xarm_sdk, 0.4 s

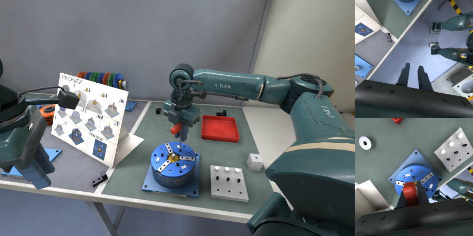R 432 -320 150, -1 2 -100, -97 -23 1, 17. L 399 31 259, 0 0 -100, -96 27 0, 22. Base. Head -37 34. Camera 100 -53 517, 66 -50 -57, -60 -80 0
right.set_servo_cartesian([432.0, -319.6, 150.3, 179.7, 1.1, -76.6])
right.set_gripper_position(134)
left.set_servo_cartesian([399.3, 30.6, 259.4, -179.8, 0.0, -105.5])
left.set_gripper_position(169)
base.move(0.0, 0.0, 0.0)
head.move(-37.1, 34.5)

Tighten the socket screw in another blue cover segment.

right.set_servo_cartesian([431.4, -320.4, 149.3, 179.5, 1.0, -85.3])
right.set_gripper_position(4)
left.set_servo_cartesian([399.3, 30.5, 259.4, -179.8, 0.1, -105.5])
